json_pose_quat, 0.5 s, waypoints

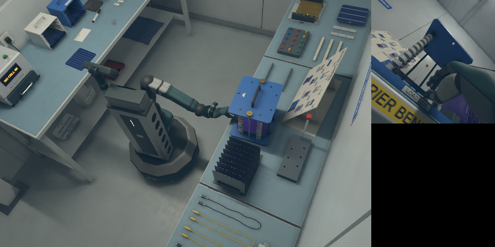R -5 -634 44, -11 -91 -39, -5 -39 92, 10, tips 15 34 124, 24 59 126, 6 59 125. Base. Camera -900 -902 1564, 44 30 -85, 34 -93 -16
{"arm": {"position": [-0.005, -0.634, 0.044], "rotation": [0.552, 0.831, -0.052, -0.034], "gripper": 0.010, "thumb": [0.015, 0.034, 0.124], "index": [0.024, 0.059, 0.126], "middle": [0.006, 0.059, 0.125]}, "base": [0.000, 0.000, 0.000]}

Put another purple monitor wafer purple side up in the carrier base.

{"arm": {"position": [-0.005, -0.628, 0.043], "thumb": [0.015, 0.035, 0.124], "middle": [0.006, 0.060, 0.125]}}
